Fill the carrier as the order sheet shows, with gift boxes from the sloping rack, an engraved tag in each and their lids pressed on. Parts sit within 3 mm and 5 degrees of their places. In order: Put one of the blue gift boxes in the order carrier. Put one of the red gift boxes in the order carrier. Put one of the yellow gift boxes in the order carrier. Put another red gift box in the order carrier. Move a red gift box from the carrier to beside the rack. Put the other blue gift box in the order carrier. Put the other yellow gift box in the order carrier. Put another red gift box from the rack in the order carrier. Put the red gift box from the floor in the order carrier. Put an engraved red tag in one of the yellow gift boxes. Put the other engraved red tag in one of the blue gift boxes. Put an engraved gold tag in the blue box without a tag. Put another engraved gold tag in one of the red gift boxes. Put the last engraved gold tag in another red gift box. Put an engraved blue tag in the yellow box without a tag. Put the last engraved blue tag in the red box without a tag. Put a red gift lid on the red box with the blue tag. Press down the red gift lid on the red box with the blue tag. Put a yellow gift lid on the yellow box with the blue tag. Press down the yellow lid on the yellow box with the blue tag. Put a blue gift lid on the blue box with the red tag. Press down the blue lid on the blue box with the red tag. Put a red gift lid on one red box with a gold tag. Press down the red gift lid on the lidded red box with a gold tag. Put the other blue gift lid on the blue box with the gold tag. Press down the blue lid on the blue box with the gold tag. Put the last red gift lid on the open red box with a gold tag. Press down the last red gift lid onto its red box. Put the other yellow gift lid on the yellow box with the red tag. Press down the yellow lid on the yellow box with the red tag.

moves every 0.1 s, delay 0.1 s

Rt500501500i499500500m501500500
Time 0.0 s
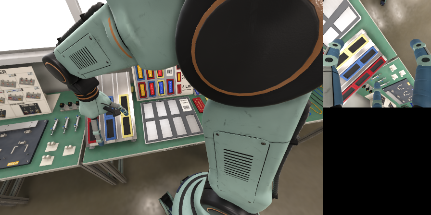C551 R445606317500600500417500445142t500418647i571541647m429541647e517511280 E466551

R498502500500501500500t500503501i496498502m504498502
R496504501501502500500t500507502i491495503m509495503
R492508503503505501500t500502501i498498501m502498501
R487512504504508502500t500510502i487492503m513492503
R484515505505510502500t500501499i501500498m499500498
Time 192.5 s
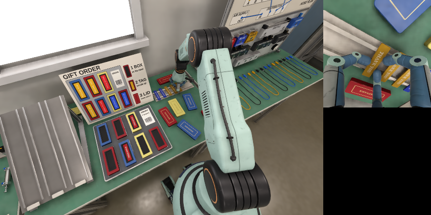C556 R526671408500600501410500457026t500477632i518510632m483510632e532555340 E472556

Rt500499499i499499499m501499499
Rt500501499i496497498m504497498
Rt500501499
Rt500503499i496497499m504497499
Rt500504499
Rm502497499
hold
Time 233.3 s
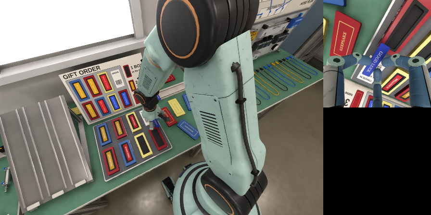C556 R486659332505600503411506456022t500478633i515510631m485510632e512521300 E472556

R482502465
R482502465
R483501465
R484501468
R487501473
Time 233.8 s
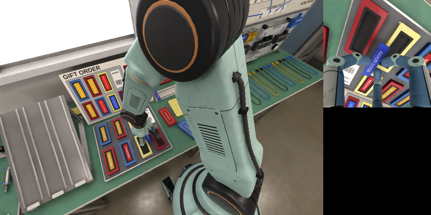C556 R477659312505600503411506456022t500478633i515510631m485510632e507519292 E472556

R491503480
R493506486
R496510492
R499512496
R500511499
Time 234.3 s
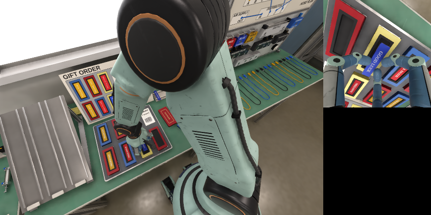C556 R473663304505600503411506456022t500478633i515510631m485510632e502520289 E472556

R500507500
R500504500
hold
hold
hold
R500502500
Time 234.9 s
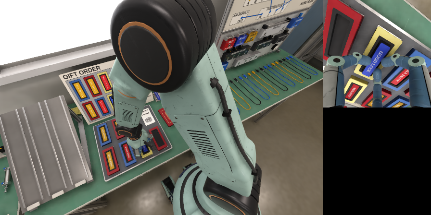C556 R472666304505600503411506456022t500478633i515510631m485510632e500522290 E472556

R500504500
R501504500
R501503500
hold
hold
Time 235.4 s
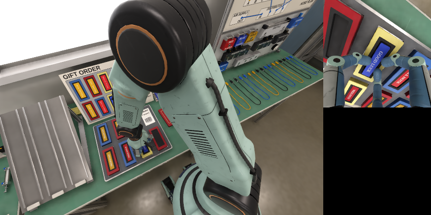C556 R473667304505600503411506455022t500478633i515509631m485510632e499523291 E472556

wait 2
R499500500
hold
Rt500504498i501498500
Rt500501499i500499500m500499500
Rt500499500i501501500m499501500
Rt500496500i503502500m497502500
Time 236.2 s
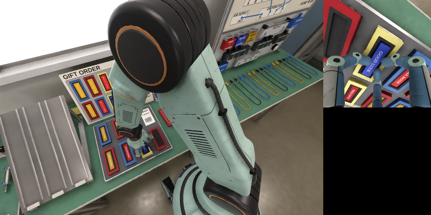C556 R472667304505600503411506456022t500478633i515510631m485510632e498524291 E472556

Rt500494500i505503500m495503500
Rt500492500i509505500m491505500
Rt500495500i508504501m492504501
hold
hold
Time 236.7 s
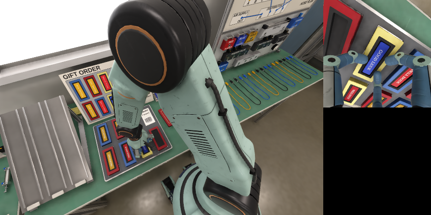C556 R472667304505600503411506456037t500471633i522513631m478513632e498524291 E472556

hold
R500495500
R501489501
R502485502
R503484506
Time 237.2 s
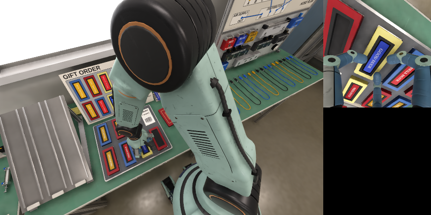C556 R473665304505600503411506455043t500470633i525515632m475515633e500522290 E472556

R507489516
R512494526
R518497536500501501500
R521499542500501501500
R522500545500501501500
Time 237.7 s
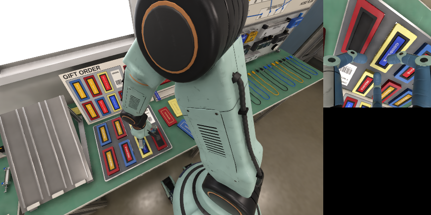C556 R478660315504600502410505456043t500470633i525515632m475515633e508519292 E472556

R523499546
R523499545500500500500
R522499544500501500500
R522499545500501501500
R522498544
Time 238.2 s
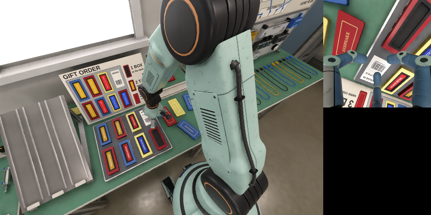C556 R490659339502600501410503457043t500470633i525515632m475515633e514522303 E472556

R523499545500501501500
R523499546
R518499545
R512500545500500500500
R503503543
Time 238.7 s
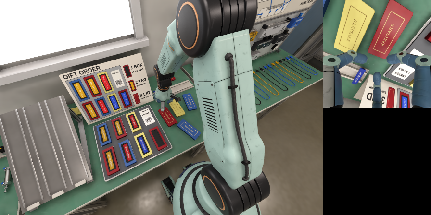C556 R502658364500600500409500458043t500470633i525515632m475515633e520527314 E472556

R495506540
R488507537
R484508534
R486509528
R490509521
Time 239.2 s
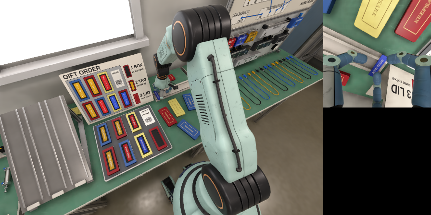C556 R499661386501600499409500458043t500470633i525515632m475515633e519539326 E472556

R494510511501501501500
R497512505
R499512502
R499510500
R499506500
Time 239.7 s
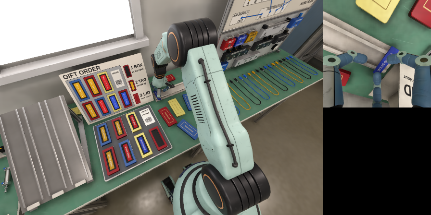C556 R496667392500600500409500459043t500470633i525515632m475515633e517547331 E472556

hold
hold
hold
R501501499
R501503499
R500504499
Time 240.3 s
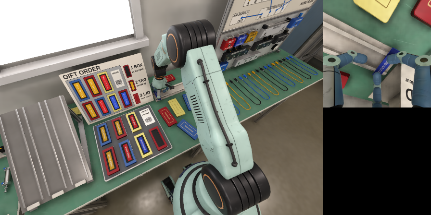C556 R495669392500600500409500459043t500470633i525515632m475515633e516548331 E472556

R500504499
R500503499
R500501500
R502501501m499500500
R505501502
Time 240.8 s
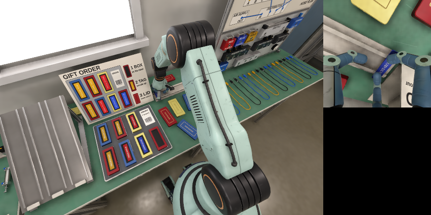C556 R496671391500600500409500459043t500470633i525515632m475515632e516548331 E472556

R507500503
R508500504i501500501
R508500504
R508499504
R508499504
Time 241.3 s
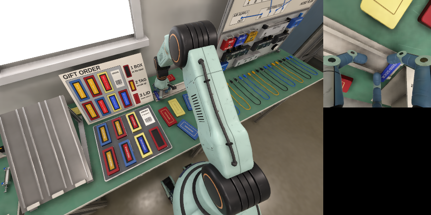C556 R499671393500600500409500459044t500470633i526515633m474515632e518548332 E472556

R507500504
R506501503
R506500502
hold
R501500501
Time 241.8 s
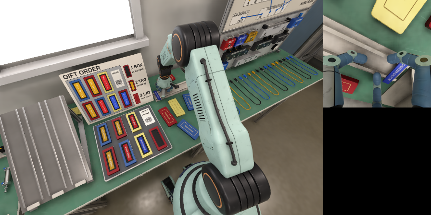C556 R503671395500600500409500459044t500470633i526515633m474515632e520549333 E472556

hold
hold
R497498498
R493496497
R490497495
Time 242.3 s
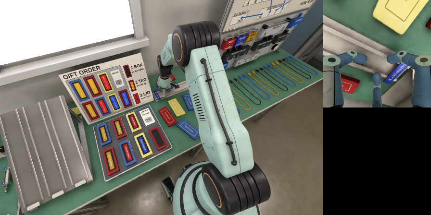C556 R503670395500600500409500459044t500470633i526515633m474515632e520549333 E472556

R488499494
R487501494
R488501495
R491502497
R495502499
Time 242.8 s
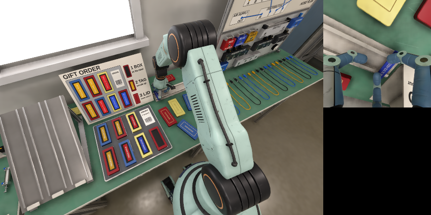C556 R497670392500600500409500459044t500470633i526515633m474515632e517548331 E472556

R498503499
R500503500
hold
R501502500
R503502501
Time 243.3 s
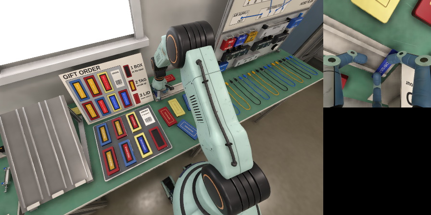C556 R495671392500600500409500459044t500470633i526515632m474515632e516549332 E472556

R505502503
R506502504m500500501
R507502504
R508503503
R508502503i501500501
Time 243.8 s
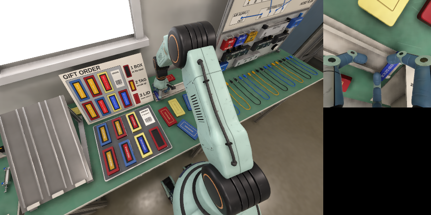C556 R498671393500600500409500459044t500470633i525515632m474515632e517549332 E472556

R508501504
R508501504
R508500504
R507500503i501500500
hold
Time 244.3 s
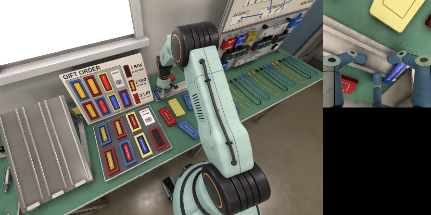C556 R502671395500600500409500459044t500470633i526515633m474515633e519549333 E472556

hold
hold
R500496501
R500492500t500498501i502501501m497501501
R498488499
R494487498t500497502i505503506m494504506
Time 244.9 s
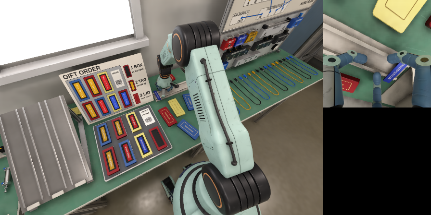C556 R503669395500600500409500459045t500469633i527515633m474515633e520548333 E472556

R491490496t500495506i507504508m493504508
R489494494t500494507i505503506m496503506
R489496494t500492510i506504508m494504508
R491497496
R496499498
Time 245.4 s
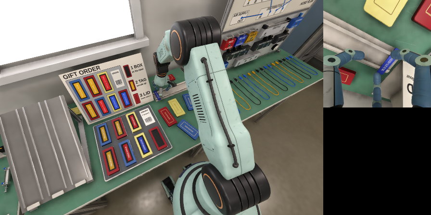C556 R498665393500600500409500459063t500461642i535520642m465520642e518545330 E472556

R499500499t500499501
hold
Rt500498500
hold
R500502501
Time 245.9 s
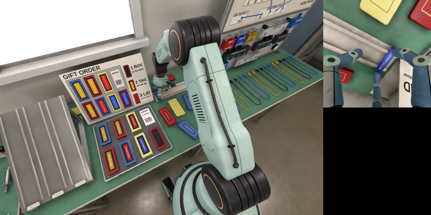C556 R497664392500600500409500459071t500458646i538522646m462522646e518545330 E472556

R499503501
R499504500
R499505500
R500505499
R500504500
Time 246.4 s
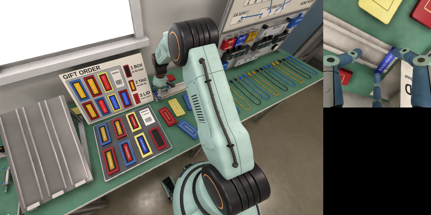C556 R496666392500600500409500459072t500456646i538522646m462522646e517546330 E472556

hold
R500501500t500500501
hold
Ri500500501
hold
R499503500
R499504500m500499501
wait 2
R502504501
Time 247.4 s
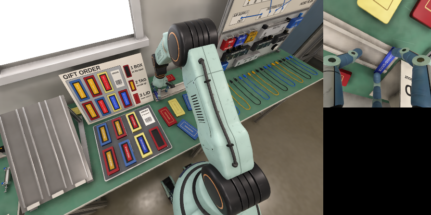C556 R496667392499600500409499459071t500456647i538521646m462521647e517547331 E472556

R504504502i500502501
R505504502
R506504503m499500500
R506504503i500498500
R504504502m499499500
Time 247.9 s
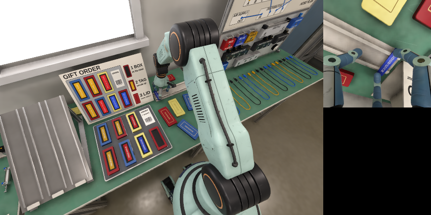C556 R498667394499600500409499459073t500456647i538524647m462523647e518547331 E472556

R503504501i500497500
hold
Ri500496501
hold
R501503500
R501501500
R501499500t500495500i506500501m495501501
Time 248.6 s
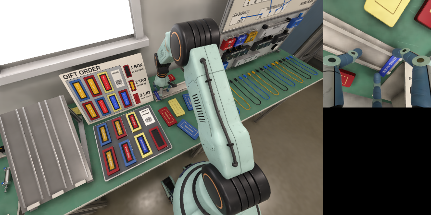C556 R499667394499600500409499459072t500456647i538522647m461522647e519547332 E472556

R500497500i507501500m494502500
R499496499t500495500i507502500m496503500
R498498499t500490499i509507499m492506499
R497500499t500494500i504505500m496504500
R497501498t500486500i511509500m488507500
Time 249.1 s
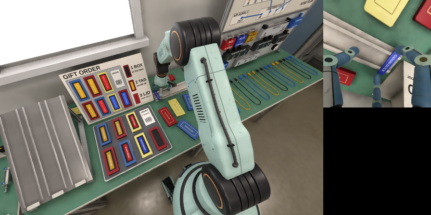C556 R498666393500600500409500459090t500447647i547526647m454526647e518546331 E472556

Ri508506500
R499500499
R499500500
hold
hold
R500502500
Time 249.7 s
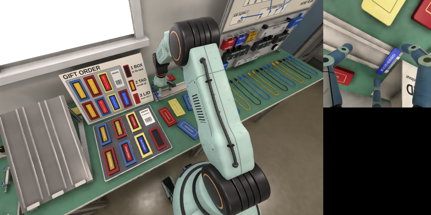C556 R498666393500600500409500459113t500435647i556532647m444532647e518546330 E472556

R500504500
R500505500
R501505500
R501505500
R500504500
